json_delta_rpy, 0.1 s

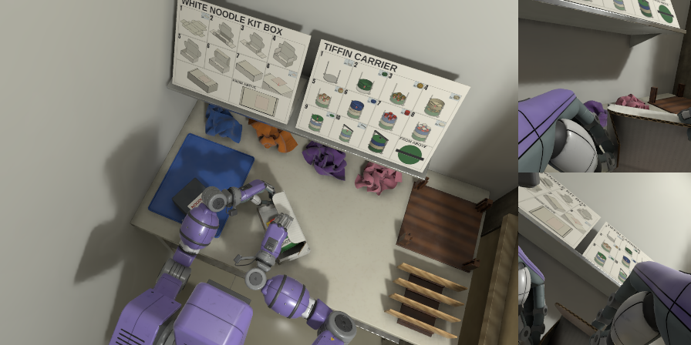R 551 12 991, 85 -3 -53, 53 -2 85, 0, tips 16 35 125, 22 50 126, 4 49 124, -12 53 121. L 608 73 927, 7 -69 -72, -94 19 -27, 0, tips 16 -44 121, 21 -56 124, 4 -55 124, -13 -58 122. Base. Camera 157 -100 2332, 35 17 -92, 43 -90 -1

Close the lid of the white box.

{"right": {"thumb": {"thumb_x": -1.1, "thumb_y": -0.3, "thumb_z": -0.1}}, "left": {"middle": {"middle_x": 0.0, "middle_y": 1.0, "middle_z": -0.3}}}
